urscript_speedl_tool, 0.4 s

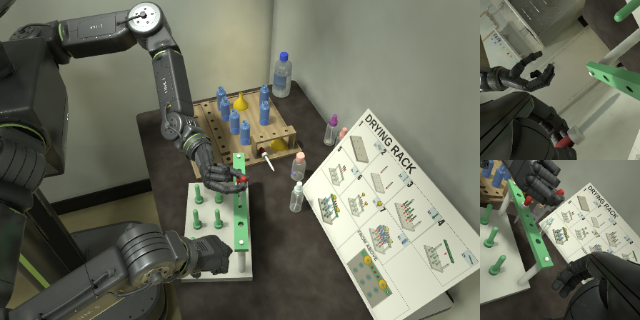R -68 666 324, 0 100 0, 81 0 59, 33, tips 13 17 105, 20 62 105, 5 62 105, -9 34 55, -18 33 50. L -3 631 498, 96 7 -27, 27 0 96, 9, tips 13 -28 105, 20 -49 105, 6 -50 106, -8 -35 52, -18 -33 47. Base. Camera 875, -1 75 67, 100 1 0

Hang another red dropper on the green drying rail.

speedl(in_tool([0.000, 0.000, 0.000, 0.00, 0.00, 0.00]), a=5) # right
rq_move(153) # right
set_thumb([0.000, 0.000, 0.000]) # right
set_index([0.000, 0.000, 0.000]) # right
set_middle([0.000, 0.000, 0.000]) # right
set_ring([0.000, 0.000, 0.000]) # right
set_little([0.000, 0.000, 0.000]) # right
speedl(in_tool([0.020, 0.003, -0.001, 0.00, -0.02, 0.01]), a=5) # left
rq_move(255) # left
set_thumb([0.000, 0.000, 0.000]) # left
set_index([0.000, 0.000, 0.000]) # left
set_middle([0.000, 0.000, 0.000]) # left
set_ring([0.000, 0.000, 0.000]) # left
set_little([0.000, 0.000, 0.000]) # left
set_base([0.000, 0.000, 0.000])
